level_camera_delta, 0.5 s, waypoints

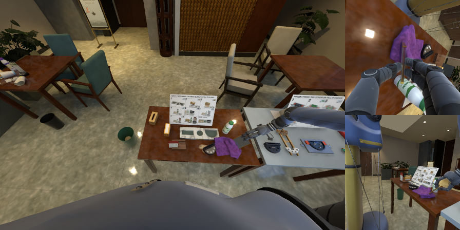R 592 873 411, -63 77 -10, -76 -63 -16, 2, tips 0 -12 176, 15 13 178, -15 13 178. Base. Camera 1741, -1 80 60, 100 1 0

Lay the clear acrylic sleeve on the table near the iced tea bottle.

R497504499500500502498t500521489i500482492m500484493
